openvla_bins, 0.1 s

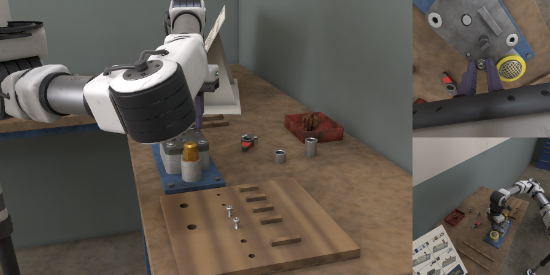R -29 -34 938, 3 93 36, -96 -7 27, 18. Base. Camera 383, -3 -93 -36

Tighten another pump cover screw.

128 128 128 128 124 127 41 128 128 128
